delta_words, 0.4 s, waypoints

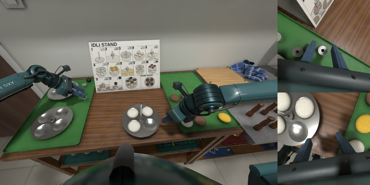R 135 401 269, -25 91 32, 80 1 60, 61. L -320 420 439, 55 79 27, 44 0 -90, 39. Base. Camera 481, 0 69 72, 100 0 0

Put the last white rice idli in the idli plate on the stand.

R right 99 down 17 away 11 tipaway 1 ccw 19 open 3 L right 0 B500500500
